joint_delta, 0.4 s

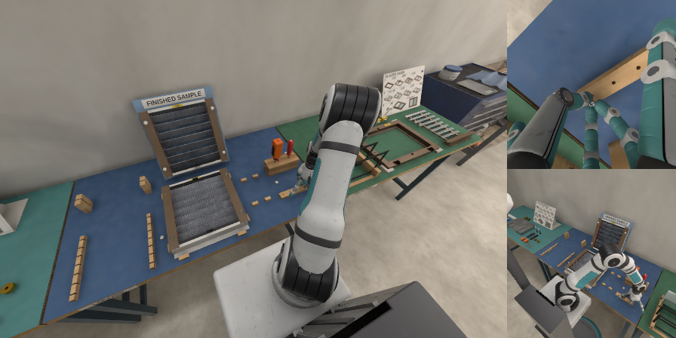R joints 41 38 112 0 31 -41, 427 -320 44, 0 0 -100, 100 -1 0, 7, tips 0 -11 146, 106 -34 136, 7 10 147, -7 9 146, -105 -34 135. Torso joints 753. Base. Camera 13 154 846, 59 -26 -77, -40 -92 0

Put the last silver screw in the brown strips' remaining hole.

R486459520500521514498t500502499i503499497m499499499r501500500l499500500 B500500500
